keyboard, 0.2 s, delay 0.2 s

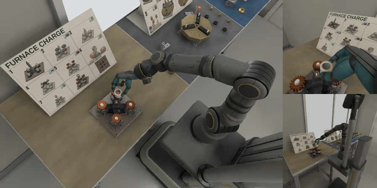R -18 748 336, -28 77 -57, -90 0 44, 16, tips 13 20 104, 12 58 105, 6 38 53. Base. Camera 912, 9 91 40, 99 -10 0

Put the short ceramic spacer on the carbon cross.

> x15
